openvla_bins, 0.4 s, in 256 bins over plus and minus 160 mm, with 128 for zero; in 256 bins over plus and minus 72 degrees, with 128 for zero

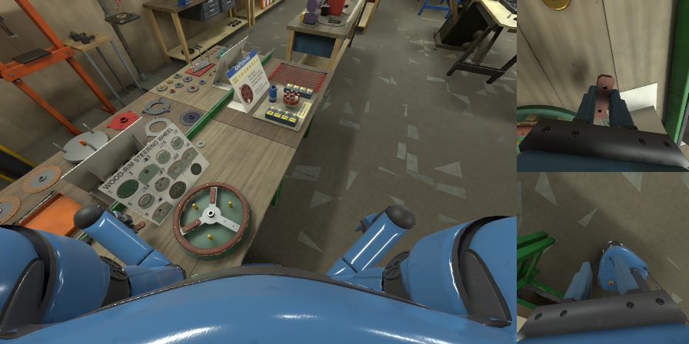R 437 264 722, 0 56 83, 35 78 -52, 40. L -539 246 733, -8 48 87, -63 -70 33, 26. Base. Camera 848, 0 -55 -83

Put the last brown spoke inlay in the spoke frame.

128 128 128 128 128 128 110 202 117 137 128 142 151 1 128 128 128
